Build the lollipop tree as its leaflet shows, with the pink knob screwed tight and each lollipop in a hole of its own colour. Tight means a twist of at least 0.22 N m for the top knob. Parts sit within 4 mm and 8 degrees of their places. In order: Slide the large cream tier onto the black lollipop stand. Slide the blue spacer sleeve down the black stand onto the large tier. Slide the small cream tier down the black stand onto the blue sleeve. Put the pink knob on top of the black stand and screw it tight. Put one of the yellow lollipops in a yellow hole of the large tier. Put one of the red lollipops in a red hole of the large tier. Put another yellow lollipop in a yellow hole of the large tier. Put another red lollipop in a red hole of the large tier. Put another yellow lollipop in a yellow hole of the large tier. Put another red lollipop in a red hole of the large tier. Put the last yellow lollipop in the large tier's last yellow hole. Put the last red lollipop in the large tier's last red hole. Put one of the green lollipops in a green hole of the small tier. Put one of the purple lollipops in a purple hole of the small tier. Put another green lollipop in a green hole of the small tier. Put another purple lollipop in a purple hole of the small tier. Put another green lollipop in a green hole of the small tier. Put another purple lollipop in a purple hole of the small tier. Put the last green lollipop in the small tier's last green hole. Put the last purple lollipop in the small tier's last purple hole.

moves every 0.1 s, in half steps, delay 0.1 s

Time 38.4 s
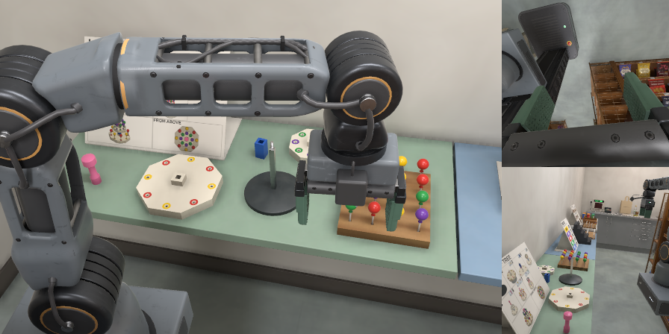C542 R523619358501600500599499485094e438572356

hold
B500500495
B502500481
B503500462
R500500500 B505500446
B505500437
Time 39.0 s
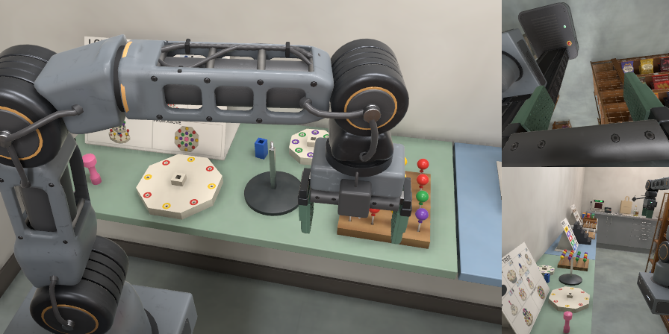C542 R524619352501600500598499478094e439572356

R501500498 B506500435
B505500439
B505500450
B503500466
R499500502 B502500485
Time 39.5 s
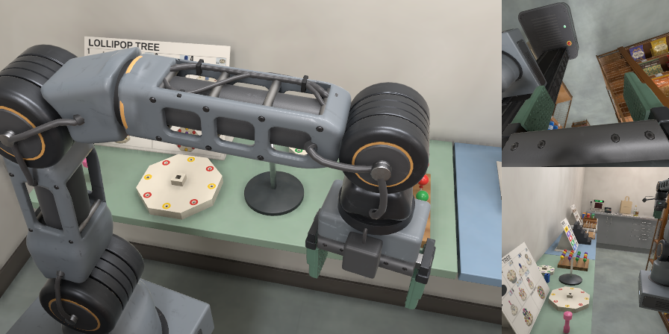C542 R525619334501600500591499458094e443572356

B507500500
B520500508
R503500507 B535500513
B548501516
B556501519
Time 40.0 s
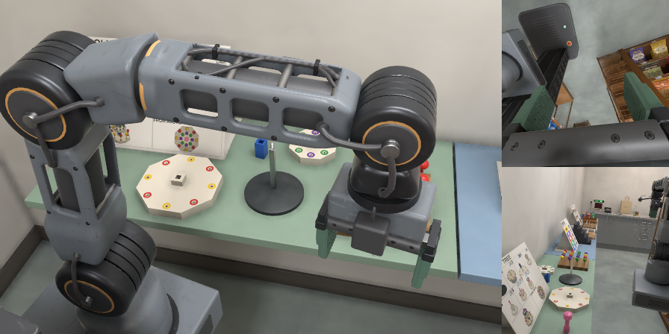C542 R530619344501600500591499459094e446572363

B559501518
B557501517
B551501517
B541501513
B528500508
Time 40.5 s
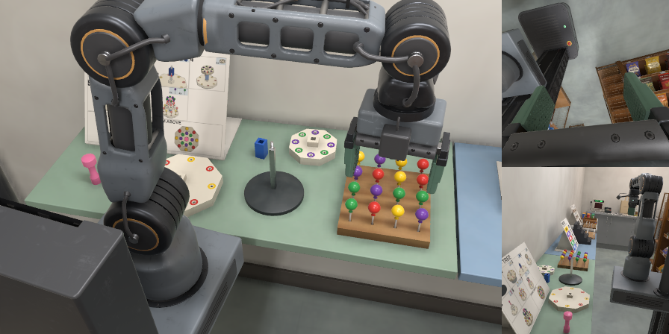C542 R541619378501600500594499465094e457572391

hold
hold
hold
hold
R501500503
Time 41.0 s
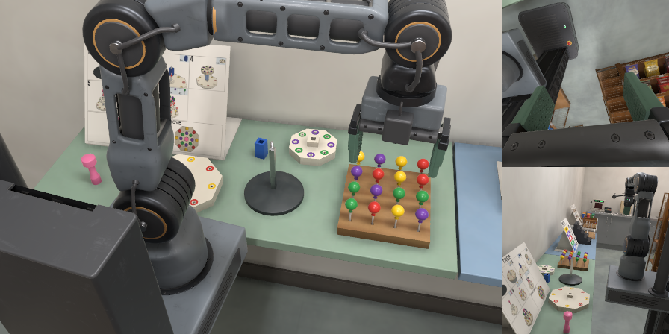C542 R543619383501600500594499466094e459572398

hold
hold
hold
R492500516499496497460
R480502537499492497460
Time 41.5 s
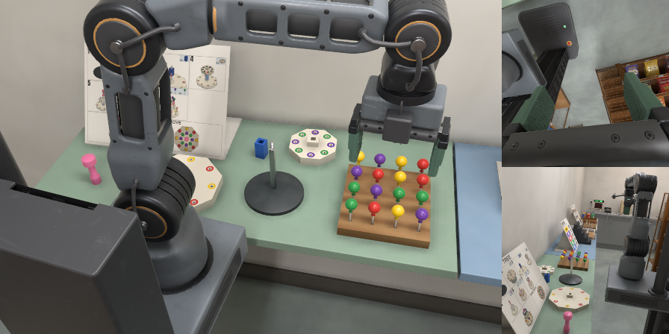C542 R543619383501600500594499466094e459572398

R463506566499488495460
R449512589496482491460
R436522599494478490468
R432530599496478491500
R434536587496480491500
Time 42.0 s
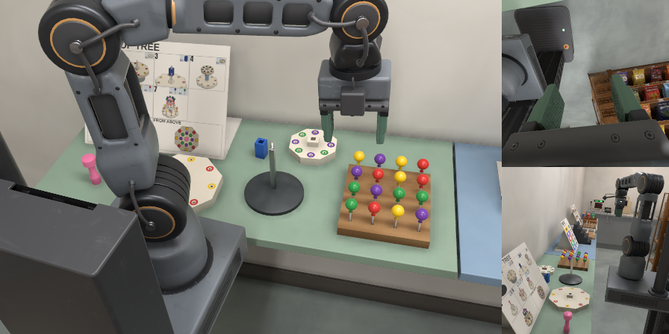C542 R530623404508600497598491481060e444572399

R440538574494478490500
R440546569490464485500
R437554567486450480500
R430562566483448478500
R426568565482454480500
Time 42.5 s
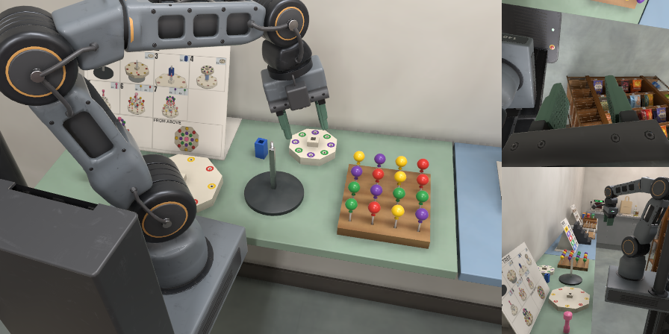C542 R513635423524597493596477514051e428575389

R425574567482458483500
R425576567481458484500
R423574566480460483500
R425572567477462484500
R445554553483472490500
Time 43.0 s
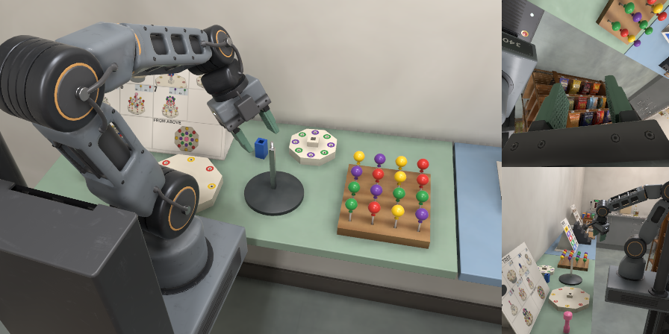C542 R493654441543589489579469553051e437576375

R475526527491486495500
hold
hold
R499500502
R499500502
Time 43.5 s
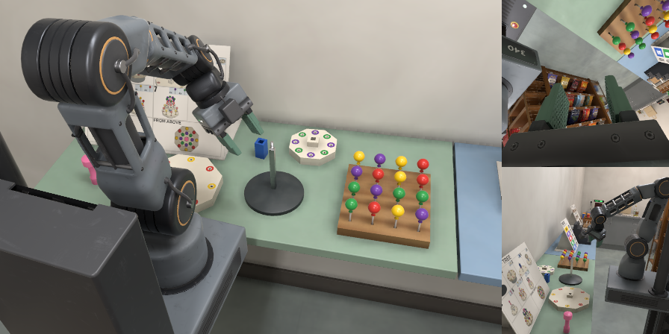C542 R488659446548587487572469562051e446574381

R499502502
R492508509497498501500
R480520518497494498500
R462538533491488495500
R445554546486482492500
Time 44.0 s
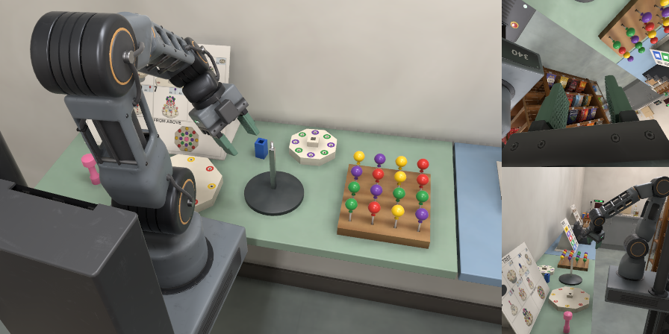C542 R484662449549586487570470565051e447573384

R433562558482476491500
R429566560480472490500
R429568560477470488500
R427568559474470489500
R426568561473472491500
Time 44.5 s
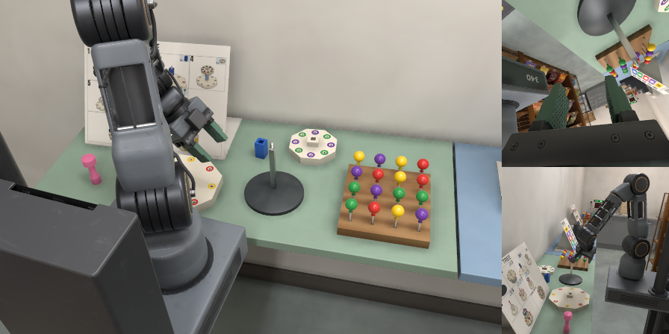C542 R466679463561578484550478584051e448573415

R426568561473472491500
R429568560473474491500
R430568558476478490500
R442564549481484493500
R457558537488490497500
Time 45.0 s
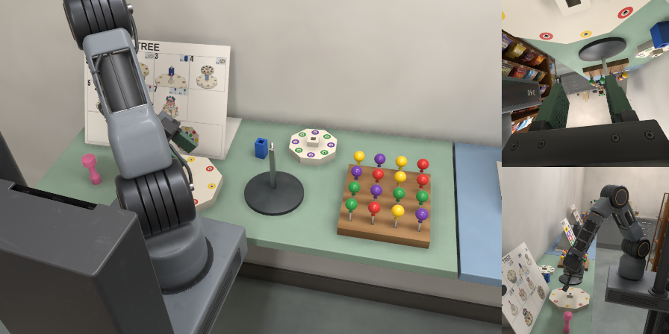C542 R447697479572567481528496596051e431589445

R476548521493494500500
R489538510
R495522504
R499508502
hold
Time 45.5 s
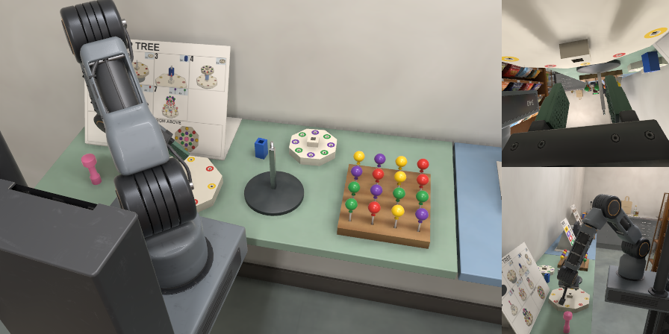C542 R443707483573566481525501597051e425600454

hold
hold
R496506500501500498500
R492516498
R492524498
R496528500
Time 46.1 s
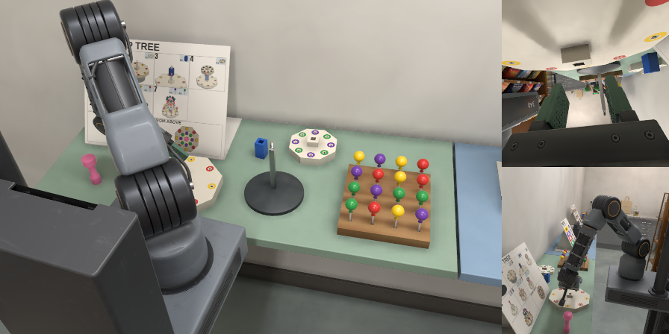C542 R442708482573566481525500597051e424601455

R500530500
R500526500
R500516500
hold
hold
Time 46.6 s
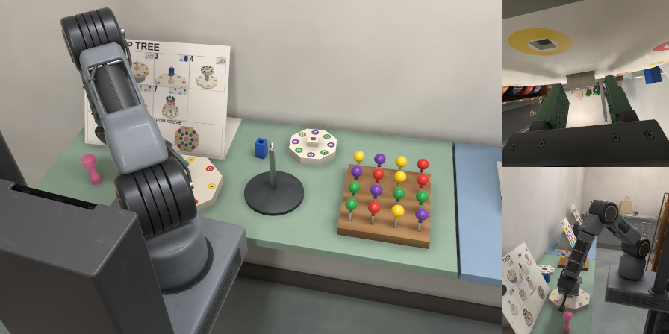C542 R441715482573566481525500597051e422606458

R500498500500500500469
hold
hold
hold
hold
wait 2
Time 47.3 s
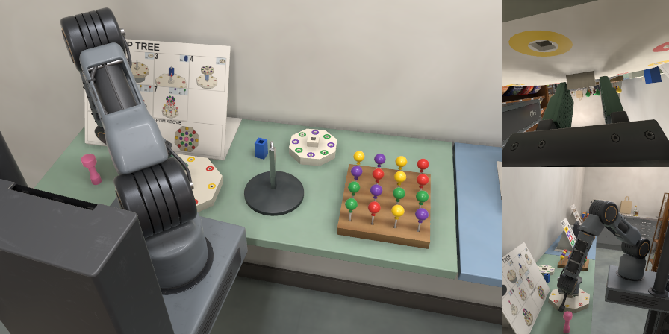C542 R441715482573566481525500597034e422606458

hold
hold
hold
R500484500
R503466499
R516436496
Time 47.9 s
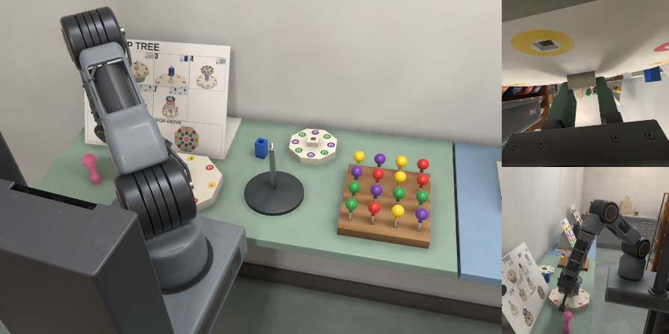C542 R441713482573566481525500597030e422605458

R534412494
R548400494
R558398493
R563398491
R566398491
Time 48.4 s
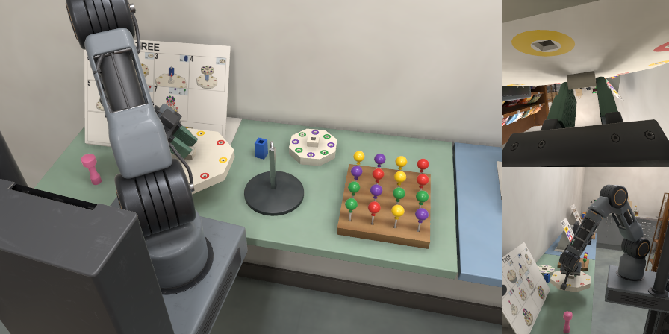C542 R453689481573566482525500597030e432589446

R572402489
R576410490
R587422487
R596436487
R606464486
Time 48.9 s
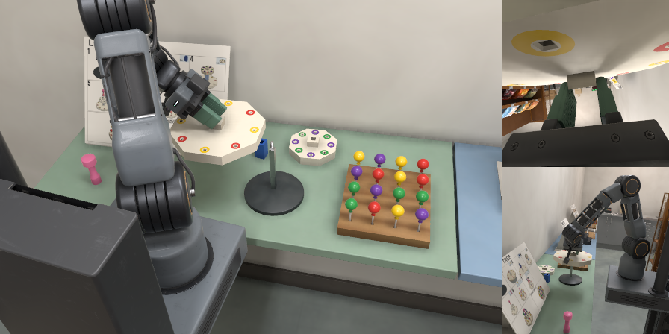C542 R473666478573566482525500597030e446576427

R610494487
R603514487
R588522490
R555526493
R527528498
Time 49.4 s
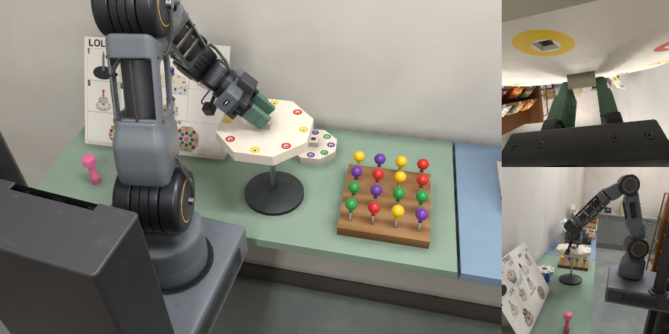C542 R499667474573566481525500597030e454575423

R507518500
hold
hold
R498504503
R500510504
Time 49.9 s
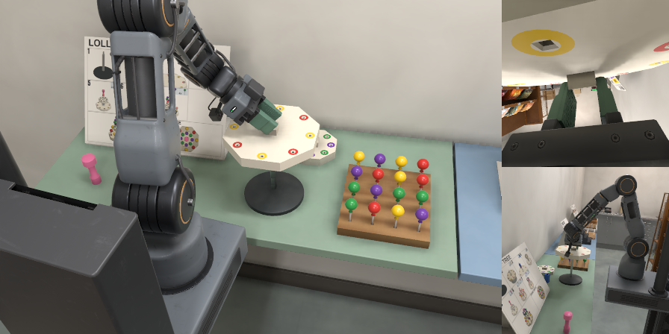C542 R501670474573566482525500597030e455576426

R500516504
R499522502
R499528502
R500534500
R500540500
